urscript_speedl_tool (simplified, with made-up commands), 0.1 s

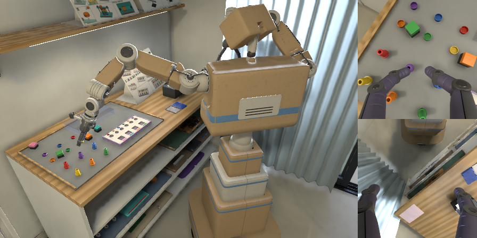R 292 520 1452, 0 100 0, -98 0 -19, 126, tips 0 -74 146, 0 74 147. L -487 724 953, -46 89 2, 3 0 100, 24, tips 0 21 146, 0 -20 146. Base. Camera 1600, -1 54 84, 100 2 0

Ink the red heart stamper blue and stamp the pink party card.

right: speedl(in_tool([0.000, 0.000, 0.000, 0.00, 0.00, 0.00]), a=5)
right: rq_move(0)
right: set_thumb([0.000, 0.000, 0.000])
right: set_index([0.000, 0.000, 0.000])
left: speedl(in_tool([0.120, -0.197, 0.054, 0.23, 0.00, -0.44]), a=5)
left: rq_move(195)
left: set_thumb([0.000, 0.011, -0.001])
left: set_index([0.000, -0.010, 0.000])
set_base([0.000, 0.000, 0.00])
